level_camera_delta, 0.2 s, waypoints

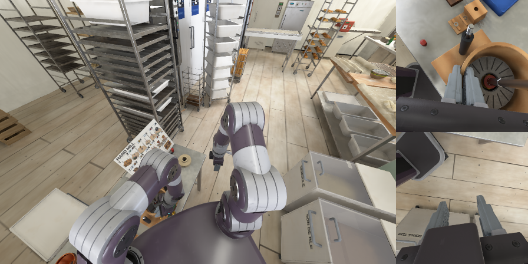R 106 695 388, -1 100 0, 6 0 100, 50. L -213 803 164, -52 83 -22, -38 1 92, 9. Base. Camera 978, 0 73 68, 100 0 0

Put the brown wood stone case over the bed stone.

R500500500500500500500 L500503500500500500491
